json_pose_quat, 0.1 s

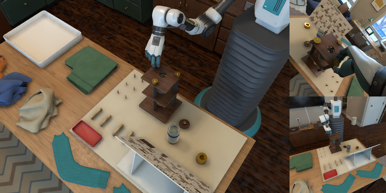R 602 -212 289, 0 0 -100, 88 48 0, 19, tips 15 30 124, 24 64 125, 5 63 125, -10 40 63, -21 39 57. Base. Camera 1181 375 1199, -36 -44 -83, -74 67 -3
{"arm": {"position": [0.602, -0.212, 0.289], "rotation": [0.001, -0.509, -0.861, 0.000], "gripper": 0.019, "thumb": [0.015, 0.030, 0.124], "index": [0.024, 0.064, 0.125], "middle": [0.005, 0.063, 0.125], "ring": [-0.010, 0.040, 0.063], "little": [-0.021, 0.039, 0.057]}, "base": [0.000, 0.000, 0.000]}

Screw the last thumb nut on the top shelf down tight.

{"arm": {"position": [0.604, -0.210, 0.289], "rotation": [0.000, -0.699, -0.715, 0.000], "gripper": 0.004, "thumb": [0.019, 0.059, 0.113], "index": [0.022, 0.050, 0.120], "middle": [0.005, 0.049, 0.119], "ring": [-0.010, 0.040, 0.060], "little": [-0.020, 0.040, 0.055]}}
